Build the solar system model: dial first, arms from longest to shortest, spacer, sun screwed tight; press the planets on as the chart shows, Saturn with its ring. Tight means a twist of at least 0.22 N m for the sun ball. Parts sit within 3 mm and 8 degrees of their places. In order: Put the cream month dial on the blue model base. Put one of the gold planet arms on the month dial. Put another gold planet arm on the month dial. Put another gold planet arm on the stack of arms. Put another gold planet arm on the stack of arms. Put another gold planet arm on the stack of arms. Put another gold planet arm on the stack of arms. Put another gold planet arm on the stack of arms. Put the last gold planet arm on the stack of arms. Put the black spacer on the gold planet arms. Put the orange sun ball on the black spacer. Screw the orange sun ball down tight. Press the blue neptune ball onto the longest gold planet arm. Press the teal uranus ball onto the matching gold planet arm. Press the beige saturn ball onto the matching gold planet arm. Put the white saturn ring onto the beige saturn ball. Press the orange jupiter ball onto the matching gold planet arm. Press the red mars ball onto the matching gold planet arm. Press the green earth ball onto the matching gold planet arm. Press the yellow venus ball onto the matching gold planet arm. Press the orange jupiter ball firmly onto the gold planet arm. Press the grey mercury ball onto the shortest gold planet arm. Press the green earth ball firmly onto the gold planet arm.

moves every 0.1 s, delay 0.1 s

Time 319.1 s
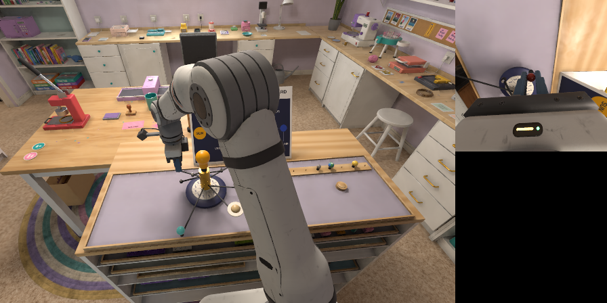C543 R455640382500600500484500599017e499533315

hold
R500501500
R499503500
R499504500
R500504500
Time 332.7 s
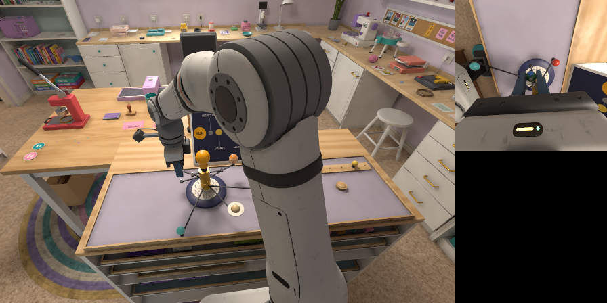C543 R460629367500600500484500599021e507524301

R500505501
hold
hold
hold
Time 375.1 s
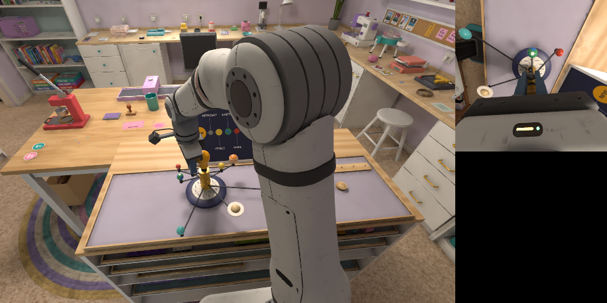C543 R469628370500600500459500591015e511523300

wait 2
R500500499
R500502499
R500504500
R500505500
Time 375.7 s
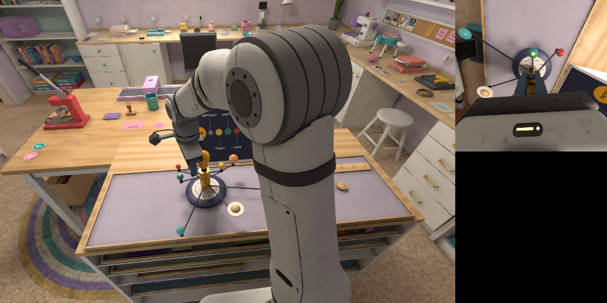C543 R469629369500600500459500591015e511523301

R500504500
R501504500
hold
hold
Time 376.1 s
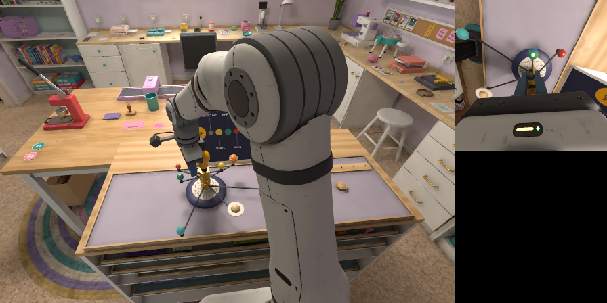C543 R469631370500600500459500591015e510524301

hold
R501501500
R501503500
hold
R501504500
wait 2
R501503500
R501502500
R501501500
hold
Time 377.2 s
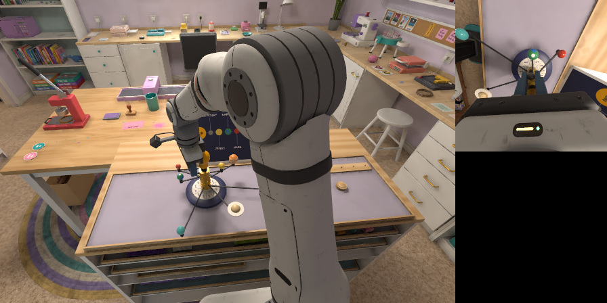C543 R469631370500600500459500591015e510524302

hold
R501500500
hold
hold
hold
R500500500
hold
R500500500500500500516
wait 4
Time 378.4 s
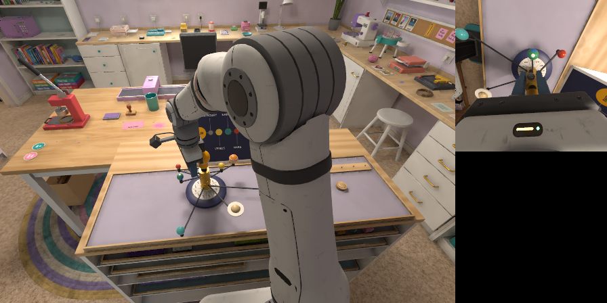C543 R469631369500600500459500591026e510524302

hold
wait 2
R498500499
R494499498
R491498497
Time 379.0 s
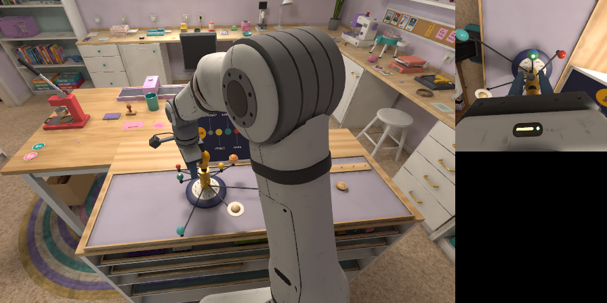C543 R469632369500600500459500591031e510524302

R488498496
R487497496
R486498496500500500504
R488501496
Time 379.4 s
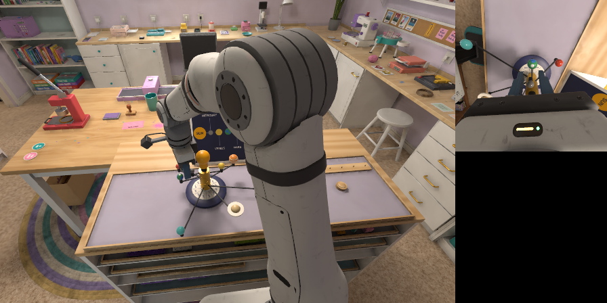C543 R463630368500600500459500591031e508524301

R490505497
R494508499
R497509500
R499508500
